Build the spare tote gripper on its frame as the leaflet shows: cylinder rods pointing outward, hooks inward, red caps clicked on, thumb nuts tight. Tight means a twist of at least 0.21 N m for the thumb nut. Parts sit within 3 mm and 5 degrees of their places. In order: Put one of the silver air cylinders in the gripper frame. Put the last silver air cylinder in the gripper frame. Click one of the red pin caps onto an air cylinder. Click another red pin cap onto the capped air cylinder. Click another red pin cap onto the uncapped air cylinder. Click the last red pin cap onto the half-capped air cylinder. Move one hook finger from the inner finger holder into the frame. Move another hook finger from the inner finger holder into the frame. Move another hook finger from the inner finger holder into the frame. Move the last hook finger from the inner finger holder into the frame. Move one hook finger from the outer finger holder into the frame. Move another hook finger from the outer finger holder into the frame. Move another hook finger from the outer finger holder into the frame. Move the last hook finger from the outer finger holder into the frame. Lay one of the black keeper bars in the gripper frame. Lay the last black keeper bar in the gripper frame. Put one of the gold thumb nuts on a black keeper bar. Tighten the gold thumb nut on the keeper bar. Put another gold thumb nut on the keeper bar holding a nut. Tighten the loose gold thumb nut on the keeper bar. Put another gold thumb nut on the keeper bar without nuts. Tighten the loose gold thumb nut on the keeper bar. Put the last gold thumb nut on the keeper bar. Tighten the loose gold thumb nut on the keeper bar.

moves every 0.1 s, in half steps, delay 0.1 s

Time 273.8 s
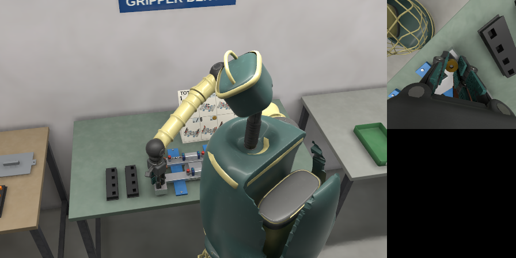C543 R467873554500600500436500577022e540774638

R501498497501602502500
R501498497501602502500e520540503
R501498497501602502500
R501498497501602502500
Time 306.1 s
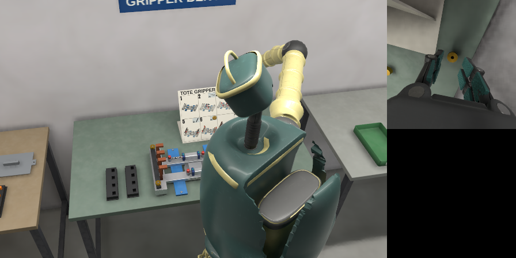C543 R581883721501600497480504598044e623746644

R492534496
R492536496
R495528498
R499518496
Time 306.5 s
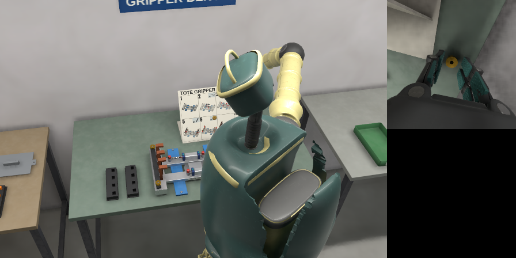C543 R580890721501600496480504598040e620749645

R499510496
hold
hold
hold
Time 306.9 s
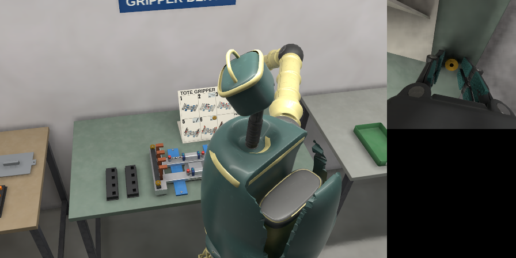C543 R580893721501600496480504598040e619751646

R499498496501500502475
hold
R499498498
hold
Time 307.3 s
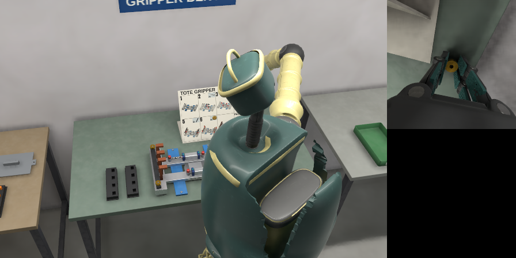C543 R580893721500600497480503598023e620751646

hold
R499498498500500500491
hold
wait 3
R497496497
